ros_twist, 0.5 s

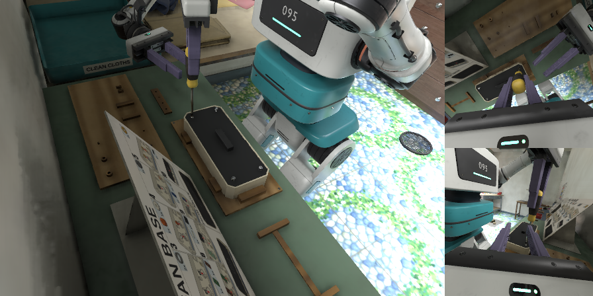R 352 -123 145, -25 97 -7, 97 25 0, 44. L 374 -46 209, 0 0 -100, -41 -91 0, 29. Base. Camera 672 467 583, -42 -52 -74, -83 55 9

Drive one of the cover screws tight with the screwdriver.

right_twist: {linear: {x: 0.000, y: 0.000, z: 0.000}, angular: {x: 0.00, y: 0.00, z: 0.00}}
right_gripper: {position: 0.044}
left_twist: {linear: {x: -0.002, y: -0.001, z: 0.000}, angular: {x: 0.00, y: -0.01, z: -1.01}}
left_gripper: {position: 0.000}
cmd_vel: {linear: {x: 0.000, y: 0.000}, angular: {z: 0.000}}
